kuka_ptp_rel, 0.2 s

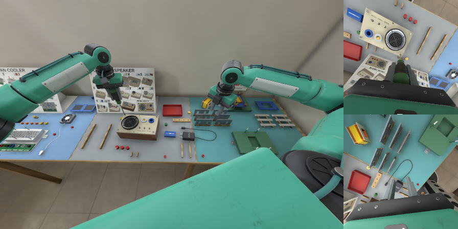R joints 77 79 -73 128 90 -94 -61, 424 -373 188, 0 0 -100, -94 -34 0, 30. L joints 89 22 -80 80 88 -100 -132, 659 83 224, -2 1 -100, 17 99 1, 29. Torso joints 628. Base. Head -20 49. Camera 128 -28 614, 62 -23 -75, -34 -94 0

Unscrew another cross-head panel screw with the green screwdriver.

R: PTP_REL {A1 -0.11, A2 -0.04, A3 -0.08, A4 -0.03, A5 -0.14, A6 0.12, A7 0.00}
L: PTP_REL {A1 -0.05, A2 0.30, A3 -0.23, A4 0.10, A5 0.62, A6 1.11, A7 22.93}
L: GRIP(0.0)
SET_torso({t1 1.1})
